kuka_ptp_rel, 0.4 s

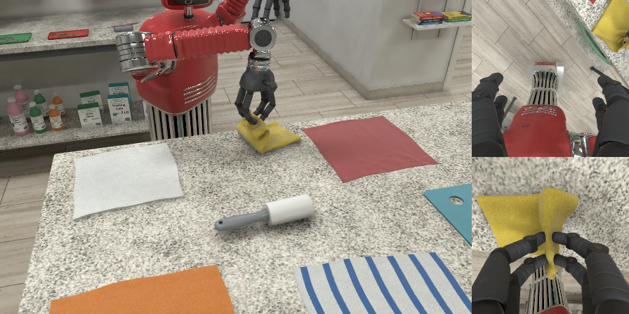R joints -38 134 65 87 -67 100 -24, 564 -325 958, -4 -8 -100, -50 -86 9, 4, tips 19 -11 144, 18 9 143, -18 10 143, -18 -10 144. L joints 159 -3 -110 57 -33 105 -32, 468 -57 1153, 0 0 -100, 0 -100 0, 126, tips 18 74 147, 18 -74 147, -18 -74 147, -18 74 147. Torso joints 233. Camera 1117 -1266 1549, -46 70 -55, 84 54 -2

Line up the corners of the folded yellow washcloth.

R: PTP_REL {A1 -4.88, A2 5.61, A3 0.36, A4 -2.12, A5 -1.48, A6 -2.16, A7 0.07}
R: GRIP(0.0)
L: PTP_REL {A1 -0.11, A2 0.08, A3 -0.05, A4 0.21, A5 -0.02, A6 -0.17, A7 0.02}
SET_torso({t1 1.0})
